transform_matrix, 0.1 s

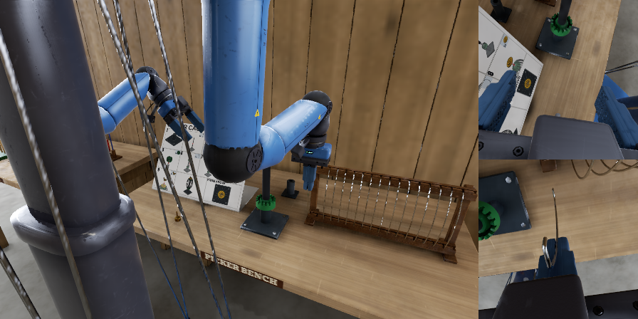R 343 -290 944, 0 0 -100, -6 -100 0, 1. L 353 82 1057, 6 -67 -74, -100 -9 0, 94. Base. Camera -331 -381 1309, 84 38 -40, 40 -92 -3
right matrix: 0.998 -0.058 0.003 0.343 -0.058 -0.998 -0.001 -0.290 0.004 0.001 -1.000 0.944; gripper: 0.001
left matrix: 0.067 -0.996 0.060 0.353 -0.739 -0.090 -0.668 0.082 0.671 0.001 -0.742 1.057; gripper: 0.094
base: 0.000 0.000 0.000

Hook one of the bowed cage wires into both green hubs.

right matrix: 0.998 -0.058 0.001 0.309 -0.058 -0.998 0.000 -0.263 0.001 0.000 -1.000 0.962; gripper: 0.000
left matrix: 0.069 -0.996 0.061 0.353 -0.741 -0.092 -0.666 0.083 0.668 0.001 -0.744 1.057
